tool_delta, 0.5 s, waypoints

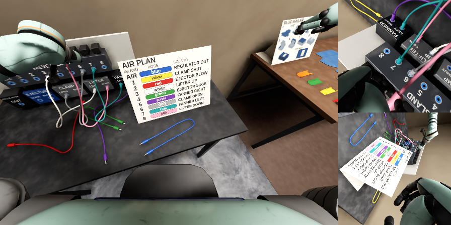R 390 150 368, 7 76 64, -100 9 0, 12, tips 14 22 91, 14 57 91, 5 37 62. L -406 262 400, -87 39 29, -46 -44 -77, 3, tips 16 -28 90, 15 -48 91, 6 -38 53. Base. Head 0 52. Camera 536, 0 84 54, 100 0 0

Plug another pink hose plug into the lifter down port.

R500500500500500500501t500500500i500500500m500500500 L515450471480515521497t501489495i502511494m500500500 B500500500
